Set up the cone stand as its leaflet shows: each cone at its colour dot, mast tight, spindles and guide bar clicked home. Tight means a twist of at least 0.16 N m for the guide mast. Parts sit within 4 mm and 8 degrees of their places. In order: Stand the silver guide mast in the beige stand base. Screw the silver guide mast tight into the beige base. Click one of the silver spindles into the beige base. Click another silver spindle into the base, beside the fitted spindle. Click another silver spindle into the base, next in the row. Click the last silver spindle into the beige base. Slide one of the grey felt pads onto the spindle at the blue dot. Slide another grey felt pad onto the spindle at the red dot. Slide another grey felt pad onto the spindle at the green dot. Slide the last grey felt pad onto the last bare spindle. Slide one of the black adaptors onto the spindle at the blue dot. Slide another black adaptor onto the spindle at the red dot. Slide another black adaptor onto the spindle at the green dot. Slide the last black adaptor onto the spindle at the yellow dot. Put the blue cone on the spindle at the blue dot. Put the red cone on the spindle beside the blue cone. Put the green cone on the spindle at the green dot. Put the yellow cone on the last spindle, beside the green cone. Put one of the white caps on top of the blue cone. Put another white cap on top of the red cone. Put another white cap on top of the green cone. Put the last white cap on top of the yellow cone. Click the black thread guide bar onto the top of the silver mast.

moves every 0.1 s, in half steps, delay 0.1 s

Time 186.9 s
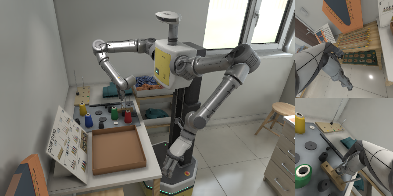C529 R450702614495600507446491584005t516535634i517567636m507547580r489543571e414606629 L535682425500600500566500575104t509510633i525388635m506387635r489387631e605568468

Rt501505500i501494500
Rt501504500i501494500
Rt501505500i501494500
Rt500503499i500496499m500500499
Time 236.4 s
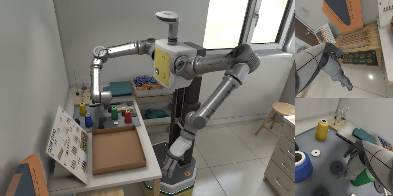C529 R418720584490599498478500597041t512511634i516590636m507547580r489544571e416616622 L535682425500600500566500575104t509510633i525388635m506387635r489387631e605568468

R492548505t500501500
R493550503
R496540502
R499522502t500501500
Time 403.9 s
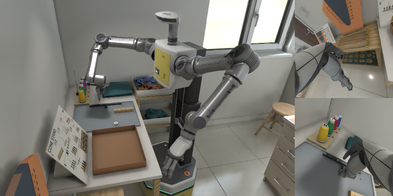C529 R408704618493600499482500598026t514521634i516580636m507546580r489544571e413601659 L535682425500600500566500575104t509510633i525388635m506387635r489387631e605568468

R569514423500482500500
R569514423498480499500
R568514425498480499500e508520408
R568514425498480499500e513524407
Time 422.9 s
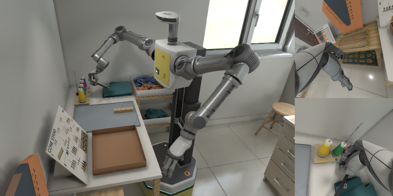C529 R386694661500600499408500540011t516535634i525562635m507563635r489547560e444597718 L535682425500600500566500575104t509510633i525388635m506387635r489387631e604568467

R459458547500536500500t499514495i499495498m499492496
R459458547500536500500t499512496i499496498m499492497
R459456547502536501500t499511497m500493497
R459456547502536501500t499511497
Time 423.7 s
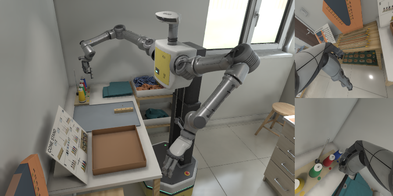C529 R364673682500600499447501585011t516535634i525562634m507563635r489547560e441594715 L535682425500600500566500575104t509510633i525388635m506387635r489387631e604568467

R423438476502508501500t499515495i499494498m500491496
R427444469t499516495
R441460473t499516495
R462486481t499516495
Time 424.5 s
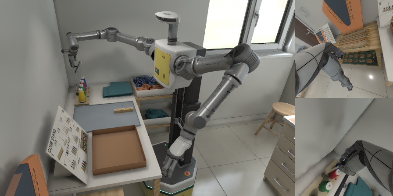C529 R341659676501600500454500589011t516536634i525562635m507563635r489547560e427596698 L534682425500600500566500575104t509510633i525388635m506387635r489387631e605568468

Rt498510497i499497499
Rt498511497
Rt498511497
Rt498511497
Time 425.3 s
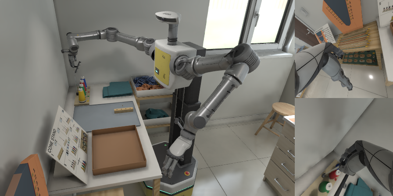C529 R341659676500600501454500589011t516535634i525562635m507563635r489547560e427596698 L535682425500600500566500575104t509510633i525388635m506387635r489387631e605568467

R503520499t497511497
R502514501503498499500t497511497
R502512501t497511497
R503510502t497511497
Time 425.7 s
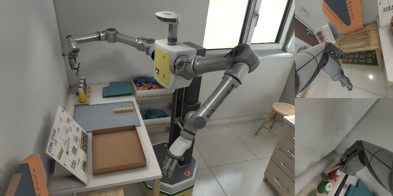C529 R341664675501600504450497587011t516535634i525562635m507563635r489547560e427598698 L534682425500600500566500575104t509510633i525388635m506387635r489387631e605568467

Rt497511497
Rt497513496i499496499m499492497
Rt497515495i499495498m499491496
Rt498516495i499494498
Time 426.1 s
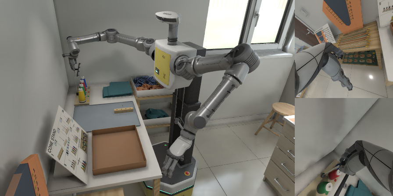C529 R342665676501600504450497587011t516535634i525562635m507563635r489547560e427599698 L535682425500600500566500575104t509510633i525388635m506387635r489387631e604568467

R500502500t497516495
R502506501500498500500t497515495
R503512499500496500500t497515495
R501516498t497515495
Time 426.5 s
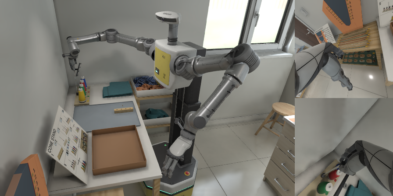C529 R342666676501600504450497586010t516536634i525562635m506563635r489547560e427599698 L535682425500600500566500575104t509510633i525388635m506387635r489387631e604568467

R500510500t497515495m500490496
R501504498t497514495
R501504498t497514495
Rt496514495
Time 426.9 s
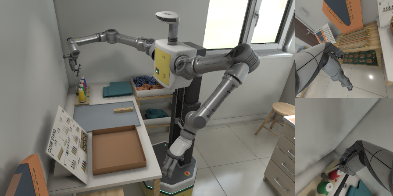C529 R342668676501600505449497586010t516537634i525562635m506563635r489547560e426600698 L535682425500600500566500575104t509510633i525388635m506387635r489387631e604568467

Rt496514495
R501502498t498507498i499497499m500495498
Rt500501500i500500501m500499500
R501500498t500499500i500501500m500501500
R501498498
R500484500t500499500i500501499m500501500
R500460500t500499500
R515442491499498502500t499495500i500505500m500504499
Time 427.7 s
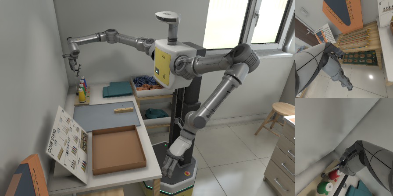C529 R342667676501600505449497586015t516535634i526565635m506566636r489547560e427599698 L534682425500600500566500575104t509510633i525388635m506387635r489387631e604568467

R543440477499494502500t499491500i500509500m500509499r500498505
R564454465500490500500t498488500i500512500m500512499r500497507
R577474456499488497500t498488500i500513500m500512500r500497507
R582490452499486497500t498490500i500511500m500509500r500499506
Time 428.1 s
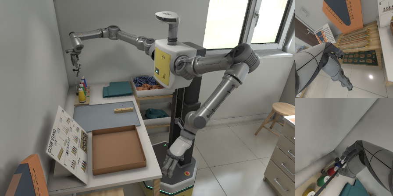C529 R351655669500600504444496583035t514525634i526575635m506576635r489544566e430593702 L535682425500600500566500575104t509510633i525388635m506387635r489387631e605568468

R583494453499486497500t499495500
R585494451499486497500r500500503
R586492450499488497500
R582492452498488499500e507484504
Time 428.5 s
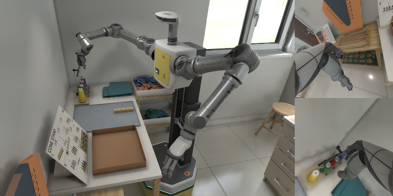C529 R369653658499600504435496576050t513518634i526584635m506583635r489543571e435590707 L535682425500600500566500575104t509510633i525388635m506387635r489387631e604568467

R576494458498488499500
R564494465499490497500
R547496473501492498500
R529498483
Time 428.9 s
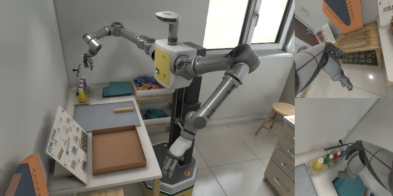C529 R384652649499600504429496571050t513518634i526584635m506583635r489543571e436587708 L535682425500600500566500575104t509510633i525388635m506387635r489387631e604568467

R514498492499498497500
hold
hold
hold
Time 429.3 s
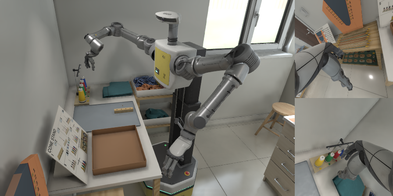C529 R387652647500600504428497570050t513518634i526584635m506583635r489543571e436587708 L535682425500600500566500575104t509510633i525388635m506387635r489387631e604568467

hold
hold
hold
hold
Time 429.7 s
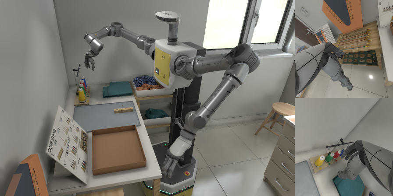C529 R387652647500600504428497570050t513518634i526584635m506583635r489543571e436587708 L535682425500600500566500575104t509510633i525388635m506387635r489387631e604568467

hold
hold
hold
hold
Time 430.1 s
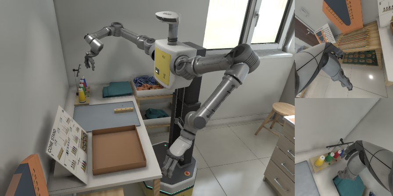C529 R387652647500600504428497570050t513518634i526584635m506583635r489543571e436587708 L535682425500600500566500575104t509510633i525388635m506387635r489387631e604568467

done
